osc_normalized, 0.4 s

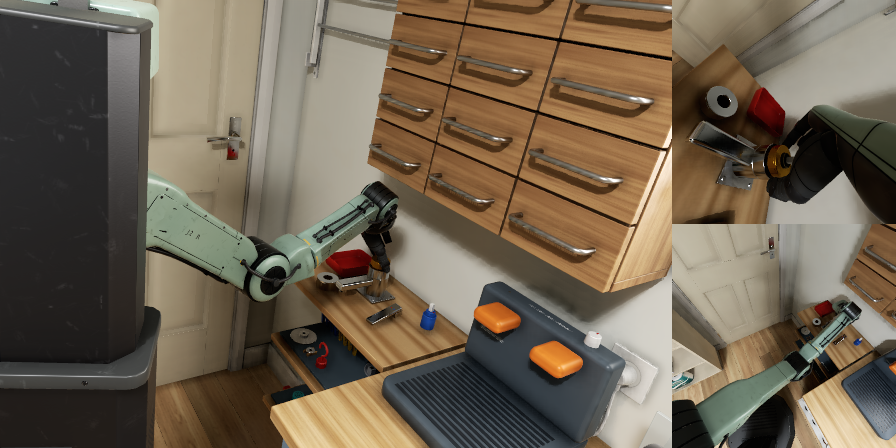R 595 -606 105, 4 -47 -88, 100 8 1, 34, tips 19 20 149, 20 92 150, 8 54 76, -13 51 68. Base. Camera -593 -187 701, 90 -21 -38, -17 -97 16

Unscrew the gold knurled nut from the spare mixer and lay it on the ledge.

[-0.081, -0.013, -0.003, 0.050, -0.004, -0.412, 0.01, -0.005, -0.074, 0.005, -0.005, 0.098, 0.000, -0.006, -0.007, 0.057, 0.001, -0.007, 0.047, 0.000, 0.000, 0.000]
